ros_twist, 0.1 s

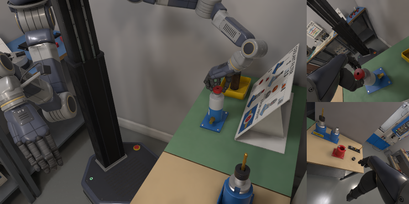R 443 -393 329, 0 0 -100, 100 0 0, 96, tips 15 -12 123, 21 106 124, 4 106 125, -13 107 122, -28 104 102. L 467 289 179, 0 0 -100, 92 40 0, 32, tips 14 -23 124, 24 -69 125, 6 -71 125, -10 -42 56, -22 -42 51. Base. Camera 992 -455 838, -62 47 -63, 65 75 -7

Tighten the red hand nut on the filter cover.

right_twist: {linear: {x: 0.000, y: 0.000, z: 0.000}, angular: {x: 0.00, y: 0.00, z: 0.00}}
right_gripper: {position: 0.096}
right_thumb: {thumb_x: 0.000, thumb_y: 0.000, thumb_z: 0.000}
right_index: {index_x: 0.000, index_y: 0.000, index_z: 0.000}
right_middle: {middle_x: 0.000, middle_y: 0.000, middle_z: 0.000}
right_ring: {ring_x: 0.000, ring_y: 0.000, ring_z: 0.000}
right_little: {little_x: 0.000, little_y: 0.000, little_z: 0.000}
left_twist: {linear: {x: -0.001, y: 0.011, z: -0.003}, angular: {x: -0.01, y: -0.02, z: 1.83}}
left_gripper: {position: 0.037}
left_thumb: {thumb_x: 0.000, thumb_y: 0.018, thumb_z: 0.000}
left_index: {index_x: -0.001, index_y: -0.017, index_z: 0.000}
left_middle: {middle_x: 0.000, middle_y: -0.016, middle_z: -0.001}
left_ring: {ring_x: 0.000, ring_y: 0.000, ring_z: 0.000}
left_little: {little_x: 0.000, little_y: 0.000, little_z: 0.000}
cmd_vel: {linear: {x: 0.000, y: 0.000}, angular: {z: 0.00}}
